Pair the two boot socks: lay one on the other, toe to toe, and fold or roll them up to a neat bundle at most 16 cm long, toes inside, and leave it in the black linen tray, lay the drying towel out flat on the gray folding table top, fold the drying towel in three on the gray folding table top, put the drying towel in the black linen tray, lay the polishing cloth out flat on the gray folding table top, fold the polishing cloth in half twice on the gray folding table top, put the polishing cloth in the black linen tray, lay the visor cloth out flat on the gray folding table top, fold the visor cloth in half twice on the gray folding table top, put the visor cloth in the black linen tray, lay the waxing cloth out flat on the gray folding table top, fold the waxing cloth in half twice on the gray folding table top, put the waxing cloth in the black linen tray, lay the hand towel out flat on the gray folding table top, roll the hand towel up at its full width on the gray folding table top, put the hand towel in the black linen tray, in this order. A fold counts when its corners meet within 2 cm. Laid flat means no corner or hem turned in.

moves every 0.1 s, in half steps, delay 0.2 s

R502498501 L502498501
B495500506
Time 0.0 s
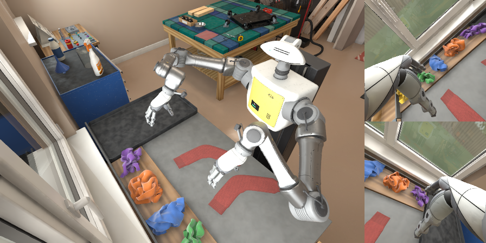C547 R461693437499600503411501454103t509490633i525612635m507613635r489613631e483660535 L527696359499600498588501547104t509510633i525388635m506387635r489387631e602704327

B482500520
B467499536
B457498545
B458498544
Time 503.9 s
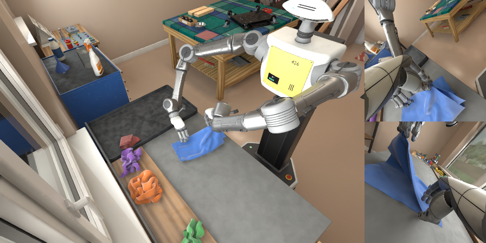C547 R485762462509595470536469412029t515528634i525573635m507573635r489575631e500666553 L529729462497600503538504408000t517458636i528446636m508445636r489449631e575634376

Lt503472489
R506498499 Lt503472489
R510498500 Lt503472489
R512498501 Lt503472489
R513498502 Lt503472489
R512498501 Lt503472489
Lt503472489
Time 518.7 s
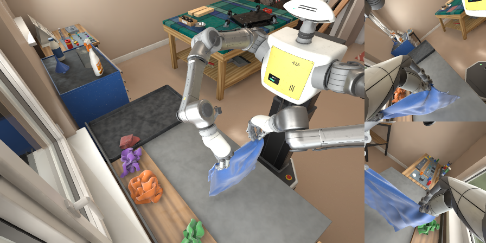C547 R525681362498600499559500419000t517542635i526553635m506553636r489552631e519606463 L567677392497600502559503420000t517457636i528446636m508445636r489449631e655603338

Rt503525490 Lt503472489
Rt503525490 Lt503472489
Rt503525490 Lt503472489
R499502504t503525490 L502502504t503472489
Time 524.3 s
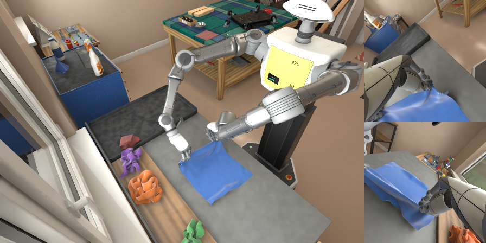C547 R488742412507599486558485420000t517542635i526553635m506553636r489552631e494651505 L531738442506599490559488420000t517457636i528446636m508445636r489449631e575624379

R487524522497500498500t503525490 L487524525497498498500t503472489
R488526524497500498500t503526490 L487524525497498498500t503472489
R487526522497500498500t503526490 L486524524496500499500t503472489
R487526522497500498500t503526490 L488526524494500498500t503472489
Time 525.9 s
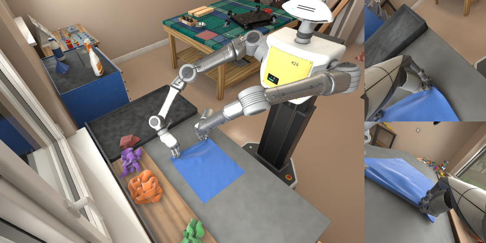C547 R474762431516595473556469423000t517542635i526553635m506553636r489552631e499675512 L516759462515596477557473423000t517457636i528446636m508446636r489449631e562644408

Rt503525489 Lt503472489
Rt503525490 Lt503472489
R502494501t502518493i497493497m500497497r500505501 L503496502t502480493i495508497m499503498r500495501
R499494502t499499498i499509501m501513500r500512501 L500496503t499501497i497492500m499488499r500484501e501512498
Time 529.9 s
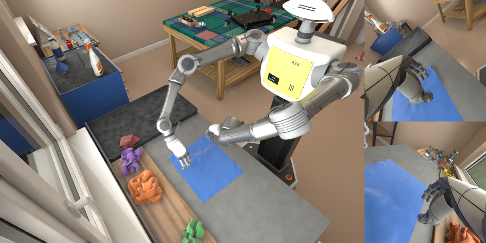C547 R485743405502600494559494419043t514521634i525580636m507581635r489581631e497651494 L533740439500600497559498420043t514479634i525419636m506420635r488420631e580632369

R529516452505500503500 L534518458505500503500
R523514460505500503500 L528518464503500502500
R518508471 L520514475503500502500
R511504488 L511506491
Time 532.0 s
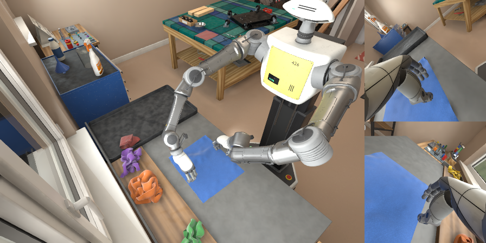C547 R490754394499600498558499419043t514521634i525580636m507581635r489581631e504661480 L541751429497600502559504419043t514479634i525419636m506420635r488420631e596649354

R502524504 L503524502500502500500
R502520504 L503520502
R502518504 L502518501
R503512502 L502512501
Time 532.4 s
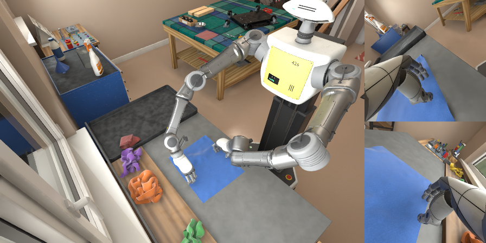C547 R489761395498600498558499418043t514521634i525580636m507581635r489581631e506666479 L541757429497600503558504419043t514479634i525419636m506420635r488420631e597657354

R503506502 L503508502
hold
hold
hold
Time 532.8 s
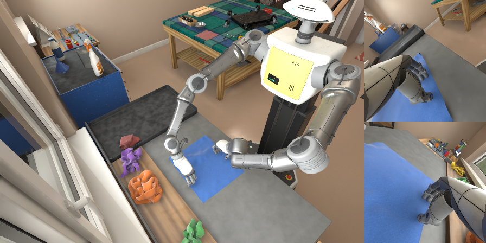C547 R489764395498600498558499418043t514521634i525580636m507581635r489581631e508670479 L541761429497600503558504418043t514479634i525419636m506420635r488420631e598661354

hold
R503498502
R503500502 L502500501
R503502502 L502502501
R503504502 L500504503
R503506502 L502504504
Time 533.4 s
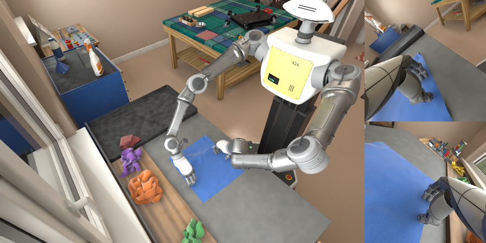C547 R489764395498600498558499418043t514521634i525580636m507581635r489581631e508670479 L541761429496600503558504418043t514479634i525419636m506420635r488420631e598661355

L503506502
Rt500501500 Lt500499500
R503504502
Lt500499500
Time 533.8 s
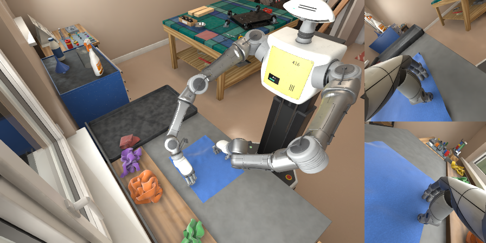C547 R489764395498600498558500418043t514521634i525580636m507581635r489581631e508671478 L541762430496600503558504419044t514479634i525419636m506420635r488420631e598662355

hold
Ri499500499 L502504501502500501500i500501499
Rm500499500
Rt500501500
Lt500499500
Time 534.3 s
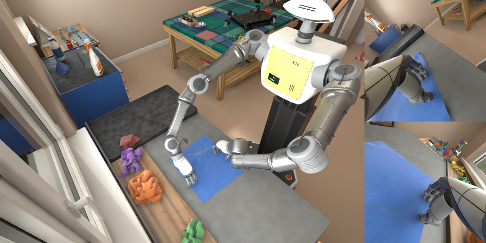C547 R489764395498600498558500418043t514521634i525580635m507581635r489581631e509671478 L541762429496600503558504419043t514479634i525420635m506420635r488420631e598662355

Ri501500501 L502504501500500500500
R503504502500500500500m500500501 L500504503498500499500
R503504502502500501500 L500504503498500499500
Rt500502500
hold
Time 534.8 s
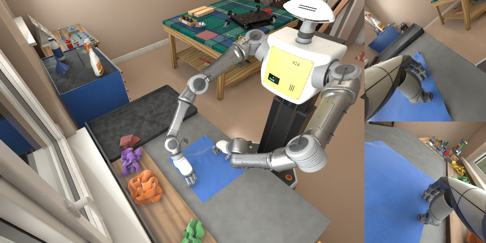C547 R489764395497600498557500418042t514521634i525580636m507580635r489581631e509671478 L541762429497600502558503419042t514479634i525420635m506420635r488420631e597661355

Rt500501500m499501500 L503502502
Li500499501
hold
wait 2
R504504505500500500500 L500504503498500499500
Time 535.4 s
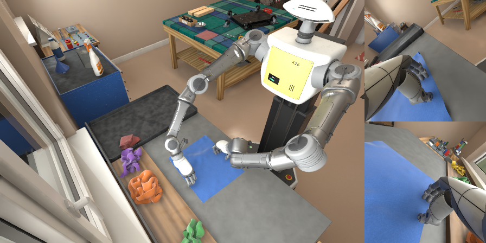C547 R489764394497600498558500418041t514522634i525580636m506580635r489581631e508671478 L541762429497600502558503419042t514479634i524421635m506420635r488420631e596660356

Rt500500501i500501500m500501501 Lt500499501i501498500
Rt500499500
Ri500501499
L503504502t500499500
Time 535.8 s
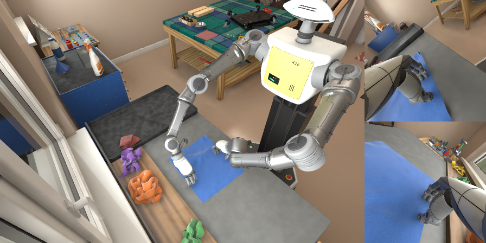C547 R489764395497600498557500418041t514522634i525580636m506580635r489581631e508671478 L541762430498600501558502419042t514479634i525421635m506420635r488420631e596660356

Ri500499500
Rt500499500m501502500
R502504504501500498500
Lt500500499
R505504503
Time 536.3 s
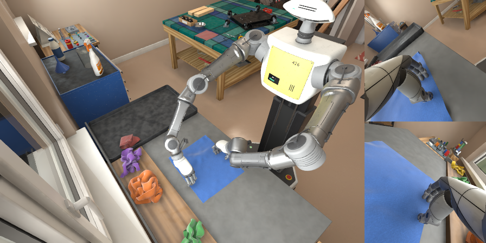C547 R489764395497600498558500418042t514522634i525580635m506580635r489581631e508670478 L541762430498600501558502419042t514478635i525420635m506420635r488420631e595659356

Ri500499500m500500501r500499500 Lt501497499i500499500m500501500
Rt500503500i500496500m500496500r500495500 Lt501495500i500504500m500504500r500504500
Rt501504500i500495500 Lt501496500m500505500
Ri500495500m500495500r500495500 Lt500497500i500504500r500504500
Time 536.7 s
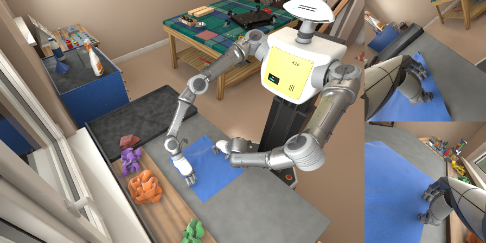C547 R489765394498600498557500418042t514522634i525580635m507580635r489581631e509671478 L541762430498600501558502419041t514478634i525420635m506420635r488420631e596659356

Rt501504500i500495500m500496500r500495500 Lt500497500i500504500m500505500r500504500
R505506503i500495500m500496500r500495500 L503504500i500504500m500505500r500504500
Rt501504500i500495500m500496500r500495500 Lt500497500i500504500m500505500r500504500
R505504503i500494500m500496500r500495500 L503506500t501497500i500504500m500505500r500504500
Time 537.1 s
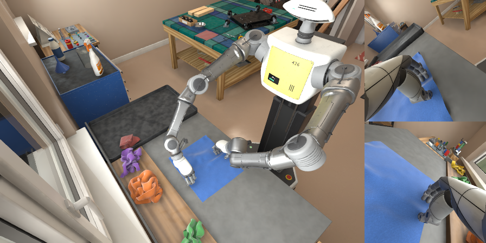C547 R489764395498600498557500418034t514524634i525575635m507575635r489574631e509671478 L541762430498600501558503419033t515474634i525424635m506425635r488425631e596660356

Rt501504500i500494500m500496500r500495500 Lt501496500i500504500m500505500r500504500
Rt501505500i500494500m500495500r500495500 Li500504500m500505500r500504500
R504506505i500494499m500495500r500495500 L504504501t501496500i500504500m500505500r500504500
R504506505t501505500i500493499m500495500r500495500 Lt501496500i500504500m500505500r500504500
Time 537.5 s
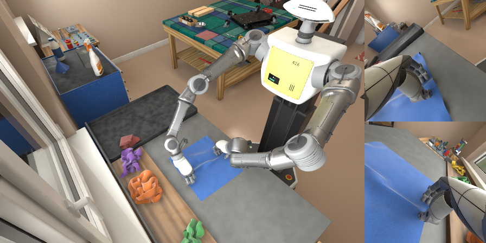C547 R489764394498600498557500418027t515526634i525569636m507571635r489568631e509671478 L541762430498600501558502419026t515472634i525429635m507431635r489430631e596660356

Rt501506500i500493500m499494500r500495500 Lt501496500i500504500m500505500r500504500
Rt501506500r500495500 Lt501496500i500504500m500505500r500504500
R505504503t500501500i500495500m500499500r500495500 Lt501495500i500504500m500505500r500504500
Ri500493500r500495500 Lt501495500i500504500m500505500r500504500
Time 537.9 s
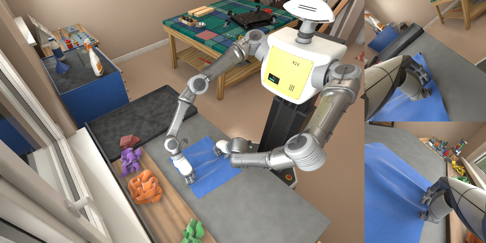C547 R489764395498600498557500418020t515528635i525562635m507567636r489562631e509671478 L541762430498600501558502419017t515468634i525434635m507436635r489435631e596659356

Rr500495500 Lt501495500i500504501m500505500r500505500
Ri499494499m500502500r500494500 Lt501494500i500504501m500505500r500505500
Rt501506499i499498499m500498500r500499500 Lt501494500i500504500m500506500r500505500
Rt501510498i499497498m500497499 Lt501494500i500506500m500506500r500505500
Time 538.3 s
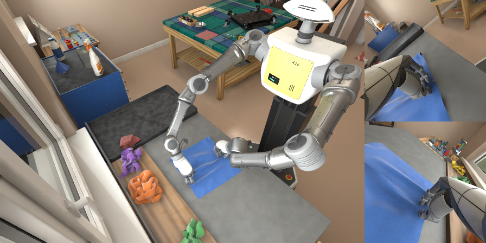C547 R489764394498600499557500418014t515530634i526555636m507565635r489555632e509671478 L541762429498600501558502419008t516465635i525439635m507442636r489440631e595659356

R505504503t501513497i499496498m500495499 Lt501493499i500506499r500505500
Rt501511497r500499500 Li500506499m500501499r500504500
Rt501510498i500499500m499496500 Lt501491498m499504499
Rt501510498r500498500 Lt502486496i499504498m499505498
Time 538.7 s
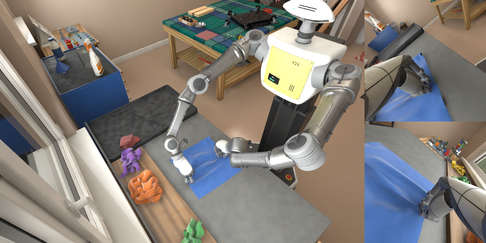C547 R489765395498600499557500418005t516535634i524549634m507563635r489554632e509671478 L541761430498600501558502419001t516462636i525445636m507446636r489446631e595659356

Rt501514496i499495498m500497499 L503506502t502481494i498508497m499507497
Rt502520493i497490495m500495498r500499500 Lt503474490i497511495m499509495
Rt502520493i497489495m500495498 Lt503474490i496512495
Rt502519494 Lt503474490
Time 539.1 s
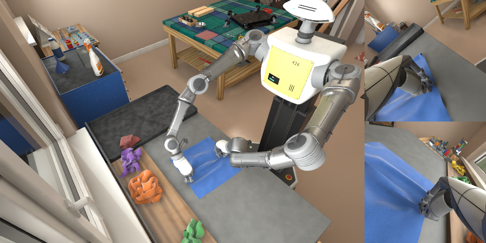C547 R489765395498600499557500418001t517538633i525551635m506560635r489552632e509671478 L541761430498600501558502419000t516461635i525446635m506446636r489448631e595659356

Rt501518494 Lt503474490m500509496
Rt501517494m500498500 Lt503474490
Rt501512495 Lt503474490
Rt501512495 Lt503474490
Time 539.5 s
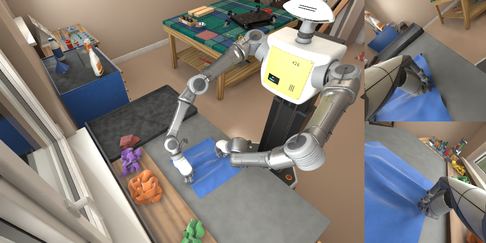C547 R489765395498600499557500418000t518547632i526550634m506555633r489552632e509671478 L541761430498600501558502419000t517461635i524446636m506447636r489448631e595659356

Rt501512495m500498499 Lt503474490
R503496502t501513495 L503500502t503474490
R503488502t501513495m500498499 L503494502t503474490
R503482502t501512495 L502490501t503474490
R502480504t501512495 L502486501t503475490
R502486504t501512495m500497499 L503488502t503475490
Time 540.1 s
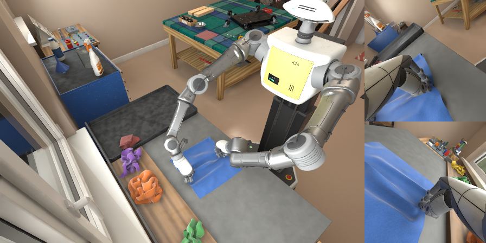C547 R489764395498600499557500418000t518548632i526550634m506555633r489552632e508670478 L541761430498600501558502419000t517460635i523446636m506447636r489448631e595658356

R503492502t501512495 Lt503475490
R506500502t501512495 L502502501t503475491
R503502502t501512495i496493496r500504500 L502502501t503475491
Rt501513495 Lt503475491
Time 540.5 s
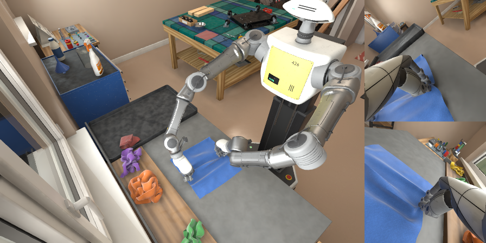C547 R489762395498600499557500418000t518548632i526550634m506554633r489552632e507668479 L541759429498600501558502419000t517460635i523446636m506447636r489448631e595657356

Rt501512495r500503500 Lt503475490i498514494
Rt500512495 Lt503475490
Rt500512495 Lt503475490
R503494502t500508496i498493496m500500499r500502500 L502496501t503475490
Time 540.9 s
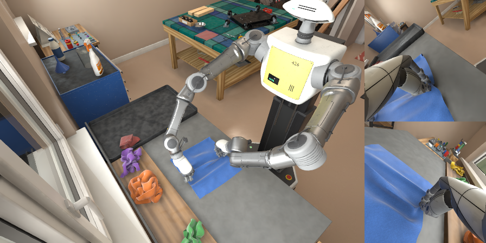C547 R489762395498600499558500418000t518549632i525553635m506554634r489555632e507668479 L541760429498600501558502419000t517459635i524446636m506447636r489448631e595657356

R505492503t498495500i501507501m500510501r500509500 L502492501t503475490
R505486503t496479502i501519501m500519502r500521501 L502486501t503475490
R507482505t495474503i500522501m500522502r500518500 L503480502t503475490
R507478505i499518500r500510499 L502474501502500501500t503475490
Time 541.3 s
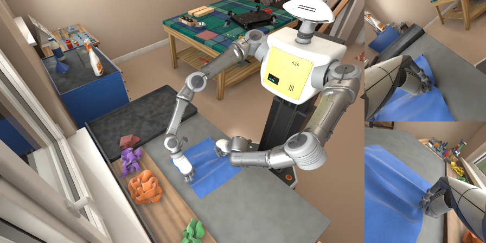C547 R489761395498600499558500418000t518548631i525557635m507560634r489561631e507667479 L541759429498600501558502419000t517459635i524446636m506447636r489448631e595657356

R505478503r500506499 L499474502t503475490
R506478502i500504500 L500474503t503475490
R506480502r500504500 L502476501t503475490
R505482503 L502478501t503475490
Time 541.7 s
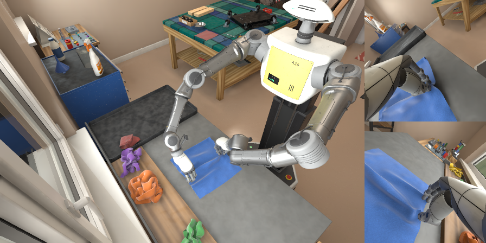C547 R490757395498600499557500418038t514523634i524578636m507578635r489577631e504663481 L541754429497600502558503419000t517459635i524446636m506447636r489448631e595653355

R505484503 L502482501t503475490
R505488503 L503488502502500501500t503475490
Lt503475490
Lt503475490
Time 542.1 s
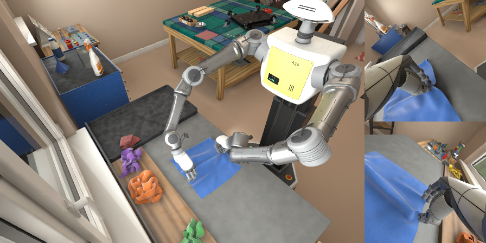C547 R491754395498600499558500418040t514523634i525579636m507579635r489579631e503660482 L541750429497600502558503419000t517459635i524446636m506447636r489448631e595649354

L502500501t503475490
Lt503475490
Lt503475490
Lt503475490
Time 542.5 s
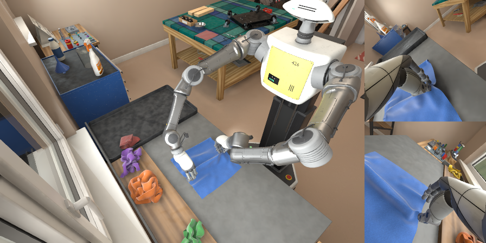C547 R491754395498600499558500418040t514523634i525579636m507579635r489579631e503659482 L541750429497600503558504419000t517459635i524446636m506447636r489448631e596649354

Lt503475490
Lt503475490
R503502502t500501500i500499500m500499500r500499500 Lt503475490
R505508503 Lt503475490
R505516506 Lt503475490
R507522507 Lt503475490
R507524507498500499500 Lt503475490
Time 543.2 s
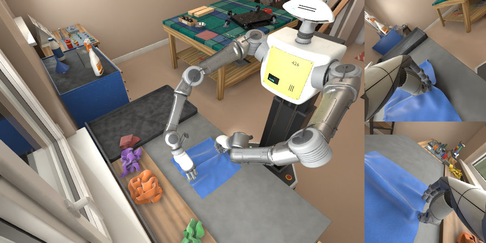C547 R491755396498600499558500418038t514523634i525578636m507578635r489579631e503660482 L541750429497600503558504419000t517459635i524446636m506447636r489448631e596649354

R505522503 Lt503475490
R503520502 Lt503475490
R502516501 Lt503475490
R502514501 Lt503475490
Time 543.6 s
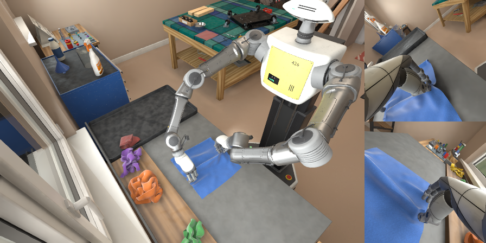C547 R492761396499600498558499418038t514524634i525578636m507578635r489578631e504665482 L541750429497600503558504419000t517459635i524446636m506447636r489448631e596649354

R503508502 Lt503475490
R503504502 Lt503475490
Lt503475490
Lt503475490
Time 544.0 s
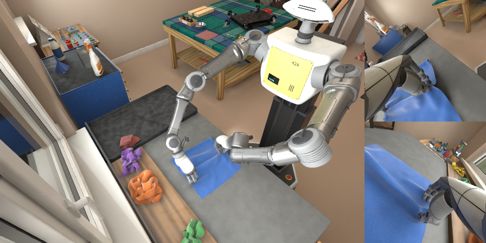C547 R492764396499600498558499418038t514524634i525578636m507578635r489578631e506668481 L541750429497600503558504419000t517459635i524446636m506447636r489448631e596649354

Lt503475490
Lt503475490
Lt503475490
R503500502 Lt503475490
R503502502 Lt503475490
R503504502 Lt503475490
R502504501 Lt503475490
Lt503475490
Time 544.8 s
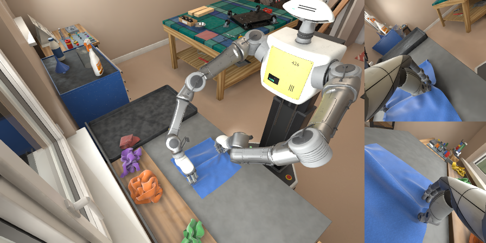C547 R492764396499600498558499418038t514524634i525578636m507578635r489578631e506669481 L541750429497600503558504419000t517459635i524446636m506447636r489448631e596649354

R502504504 Lt503475490
Lt503475490
Lt503475490
R503506502 Lt503475490
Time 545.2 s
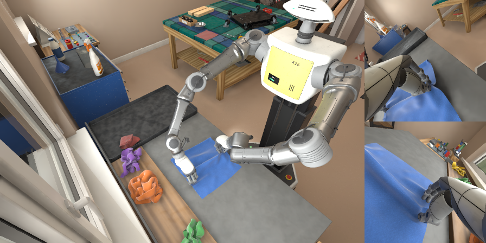C547 R491764396499600498558499418037t514524634i525578636m507578635r489578631e506669481 L541750429497600503558504419000t517459635i524446636m506447636r489448631e596650354

Lt503475490
Lt503475490
Lt503475490
Lt503475490
R503504502500500500500 Lt503475490
R503504502502500501500 Lt503475490
Ri500500499 Lt503475490
Lt503475490
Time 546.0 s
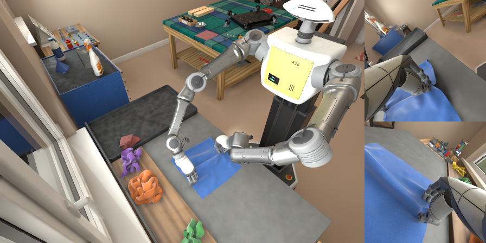C547 R492764396498600498557500418038t514524634i525578636m507578635r489578631e506669480 L541750429497600503558504419000t517459635i524446636m506447636r489448631e596650354

Lt503475490
R502502504 Lt503475490
Rt500501501i500500501 Lt503475490
Rm499501501 Lt503475490
Lt503475490
Lt503475490
Rm500501500 Lt503475490
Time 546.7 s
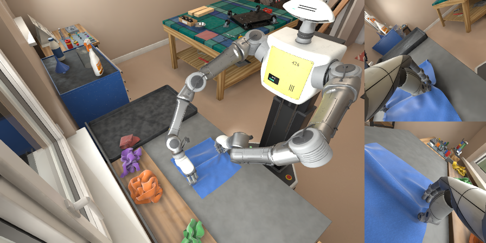C547 R492764396498600499557500418037t514524635i525578636m506578635r489578631e506668480 L541750429497600503558504419000t517459635i524446636m506447636r489448631e596650354

Lt503475490
R503504502502500501500t500500499 Lt503475490
Lt503475490
Lt503475490
Rt500499500 Lt503475490
Rm501501500 Lt503475490
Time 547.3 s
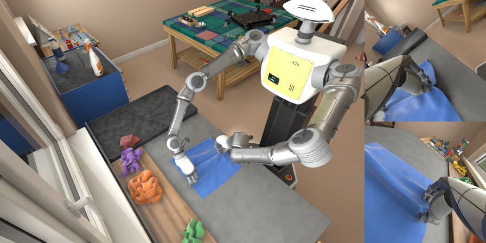C547 R492764396498600500558501418037t514524634i525577636m506578635r489578631e506668480 L541750429497600503558504419000t517459635i524446636m506447636r489448631e596650354

Lt503475490
Ri500501500 Lt503475490
Rm500500501 Lt503475490
Lt503475490
Lt503475490
Lt503475490
Lt503475490
R502504504500500500500 Lt503475490
Lt503475490
Lt503475490
Ri500501500 Lt503475490
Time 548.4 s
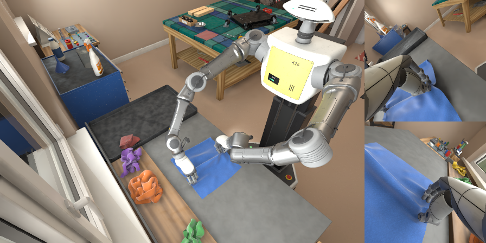C547 R492764396498600499558500418037t514524634i525577635m507578635r489578631e506668480 L541750429497600503558504419000t517459635i524446636m506447636r489448631e596650354

Rm500501501 Lt503475490
Lt503475490
Lt503475490
Lt503475490
Lt503475490
Rt499496500i500504500m500505501r500503500 Lt503475490
Rt499492500i500509500m499509501r500507500 Lt503475490
Rt498487500i500513500m499514501r500510500 Lt503475490
Rt497483499i500516499m499519500r500511500 Lt503475490
Rt497482499i500516499m500521500r500510500 Lt503475490
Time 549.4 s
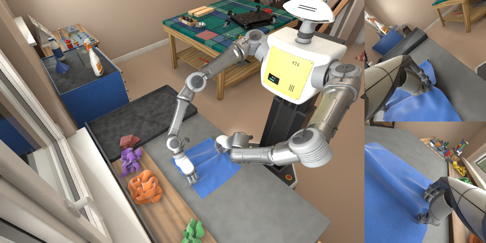C547 R491764396498600499558500418046t513520634i525584635m506581635r489583631e506669480 L541750429497600503558504419000t517459635i524446636m506447636r489448631e596650354

Rt498486498i500510499m500518499r500507500 L502498501t503475490
Ri500500501m500515500 Lt503475490
Rt499493500m501507501r500501500 Lt503475490
Rt500504501i500495501m501496501r500496500 Lt503475490
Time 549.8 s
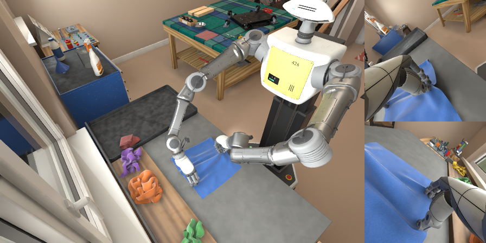C547 R492765396498600499558500418076t511506633i525600634m506598634r489595631e506669480 L541750429497600503558504419000t517459635i524446636m506447636r489448631e596650354

R502504504t500510501i500493500m501492501 Lt503475490
Rt500511500r500496500 Lt503475490
Rt500509500m500494500 Lt503475490
Rt500506500i500497500m500494500r500496500 Lt503475490
